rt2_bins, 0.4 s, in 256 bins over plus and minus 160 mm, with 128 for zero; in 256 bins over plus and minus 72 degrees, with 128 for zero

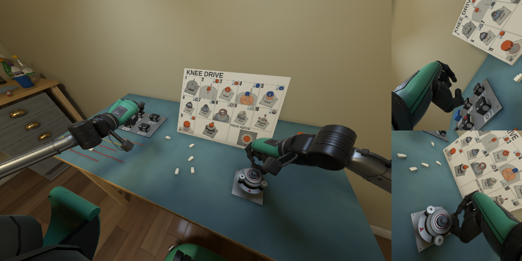R 424 -43 70, -1 -1 -100, 73 68 -1, 4, tips 17 33 107, 18 59 107, 7 45 62, -10 43 56, -22 42 51. L 457 435 141, 62 34 -70, -78 24 -58, 9, tips 18 -30 107, 18 -64 108, 6 -44 74, -10 -40 66, -22 -39 59. Base. Head 22 36. Camera 135 33 454, 67 30 -67, 37 -93 -5

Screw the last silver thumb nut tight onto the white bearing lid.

0 124 131 127 128 128 128 253 125 121 132 127 133 130 128 128 128 128 128 128 128 128 128 128 128 128 128 128 128 232 128 128 128 128 128 128 128 128 128 128 128 128 128 128 128 128 128 128 128 128
